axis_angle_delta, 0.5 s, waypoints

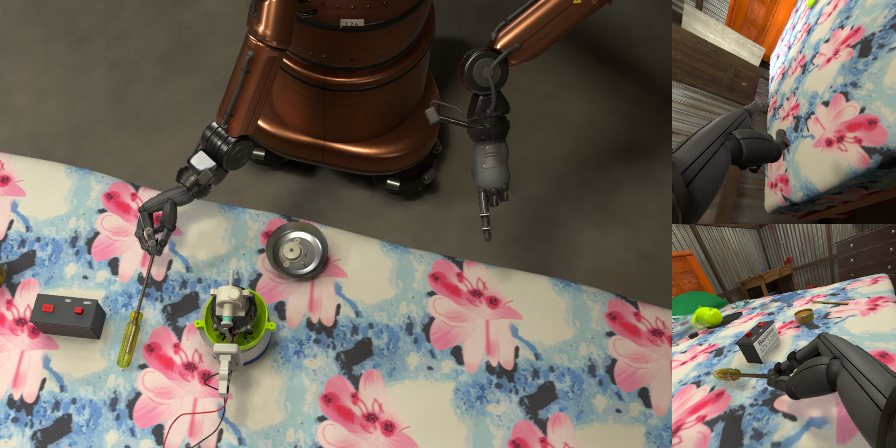R 700 -164 65, 90 15 -41, 16 -99 -1, 0, tips 13 33 104, 19 38 104, 5 46 106, -8 35 49. L 528 361 159, 15 24 -96, -95 -24 -21, 5, tips 19 -60 89, 22 -120 82, 4 -34 54, -8 -32 49. Camera 1172 264 1273, -44 -11 -89, -25 97 1

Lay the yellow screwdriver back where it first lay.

right position: 1.1 0.1 -2.8; rotation: -0.22 0.97 0.07 4.3; thumb: 0.0 0.4 -0.1; index: 0.0 0.2 0.0; middle: 0.0 -0.4 -0.2; ring: 0.0 -0.1 0.2
left position: 0.0 0.0 0.0; rotation: -0.17 0.21 -0.96 0.1; gripper: 0.3; thumb: 0.0 0.0 0.0; index: 0.0 0.0 0.0; middle: 0.0 0.0 0.0; ring: 0.0 0.0 0.0
